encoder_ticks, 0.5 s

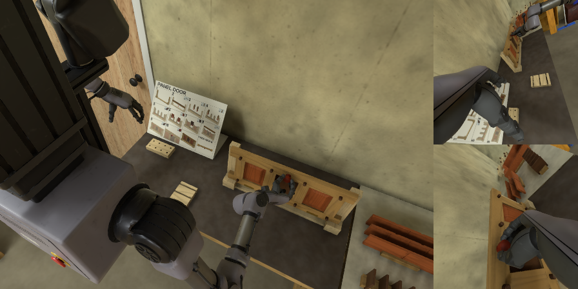R joints -3 21 103 145 46 -8, 563 -399 237, 100 -1 0, -1 -89 -46, 22, tips 14 28 124, 22 64 125, 5 66 125, -12 43 56, -28 40 51. L joints 22 41 107 -107 96 143, 440 259 373, 0 1 -100, -50 87 1, 96, tips 15 12 123, 26 -105 124, 5 -106 125, -16 -106 122, -40 -102 103. Torso joints 730. Base. Camera -133 -411 1141, 60 28 -74, 45 -89 2
2014,2289,3223,3692,2575,1952,22,14,28,124,22,64,125,5,66,125,-12,43,56,-28,40,51,2293,2514,3267,831,3142,3671,96,15,12,123,26,-105,124,5,-106,125,-16,-106,122,-40,-102,103,730,0,0,2048

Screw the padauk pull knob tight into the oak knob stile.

2017,2298,3224,3733,2585,1956,28,14,23,124,22,68,125,5,70,126,-12,42,56,-27,40,51,2293,2514,3267,831,3142,3671,96,15,12,123,26,-105,124,5,-106,125,-16,-106,122,-40,-102,103,730,0,0,2048
